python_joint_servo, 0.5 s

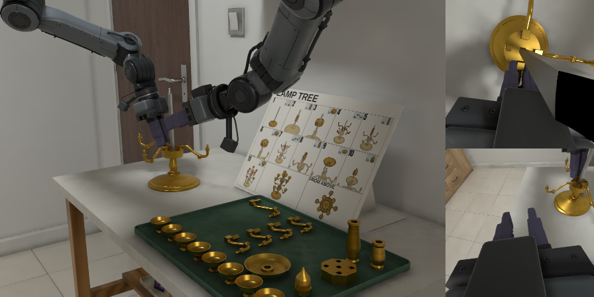R joints 7 50 -59 104 -37 17 9, 227 -49 238, -9 92 -37, 100 10 0, 27. L joints 20 39 -48 79 -55 -24 16, 410 214 120, 7 -33 -94, -98 -18 0, 11. Torso joints 701. Base. Camera -497 -855 450, 71 66 -25, 67 -74 -2
right.servo_j([0.114, 0.865, -1.021, 1.812, -0.637, 0.298, 0.158])
right.gripper.move(0.027)
left.servo_j([0.355, 0.679, -0.835, 1.383, -0.966, -0.419, 0.272])
left.gripper.move(0.011)
torso.move(0.701)
base.move(0.000, 0.000, 0.000)

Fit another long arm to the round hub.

left.servo_j([0.356, 0.671, -0.840, 1.364, -0.955, -0.415, 0.258])
left.gripper.move(0.000)
